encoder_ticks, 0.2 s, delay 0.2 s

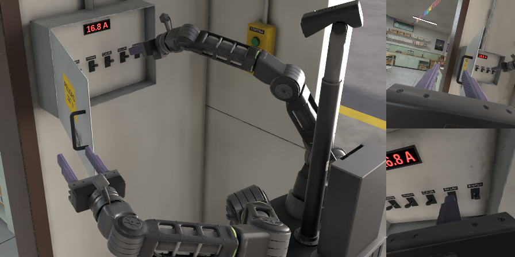R joints 112 -41 132 56 162 -41 32, 685 97 1358, 92 11 -38, 12 -99 0, 0. L joints -28 -58 -58 78 25 71 104, 227 638 1353, 96 -20 19, -21 -98 0, 55. Torso joints 533. Camera -681 1180 1974, 62 -63 -47, -70 -71 2
3319,1577,3547,2684,3890,1581,2410,0,1735,1387,1391,2933,2330,2853,3226,55,533

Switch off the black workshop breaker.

3390,1529,3580,2609,3921,1583,2386,1,1734,1387,1391,2932,2330,2853,3226,55,533
